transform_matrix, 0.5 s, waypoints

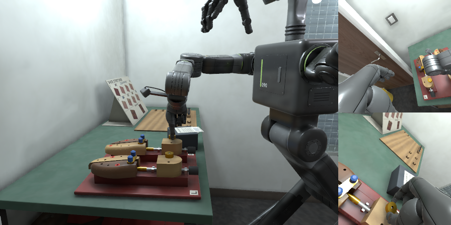R 455 2 105, 0 0 -100, -15 -99 0, 10, tips 14 28 124, 15 63 126, 6 45 63, -10 43 56, -22 41 50. L 358 225 445, 0 0 -100, -100 -10 0, 96, tips 15 12 123, 21 -106 124, 4 -106 125, -13 -107 122, -28 -104 102. Base. Camera 589 769 361, -15 -96 -22, -99 16 0
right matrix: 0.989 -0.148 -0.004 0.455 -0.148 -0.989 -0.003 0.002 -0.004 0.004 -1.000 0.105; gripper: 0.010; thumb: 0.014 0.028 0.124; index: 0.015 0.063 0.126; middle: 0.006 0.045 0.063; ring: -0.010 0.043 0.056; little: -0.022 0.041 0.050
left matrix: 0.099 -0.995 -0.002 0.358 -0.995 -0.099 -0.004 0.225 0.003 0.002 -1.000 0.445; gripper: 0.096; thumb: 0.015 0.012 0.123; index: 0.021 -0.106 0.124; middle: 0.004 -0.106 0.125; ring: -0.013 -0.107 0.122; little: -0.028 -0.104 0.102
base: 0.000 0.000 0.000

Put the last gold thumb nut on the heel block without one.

right matrix: 0.991 -0.135 -0.003 0.456 -0.135 -0.991 -0.003 0.001 -0.003 0.004 -1.000 0.107; gripper: 0.012; thumb: 0.014 0.027 0.124; index: 0.015 0.064 0.126; middle: 0.006 0.044 0.063; ring: -0.011 0.043 0.056; little: -0.021 0.041 0.050
left matrix: 0.099 -0.995 -0.002 0.358 -0.995 -0.099 -0.004 0.225 0.004 0.003 -1.000 0.445
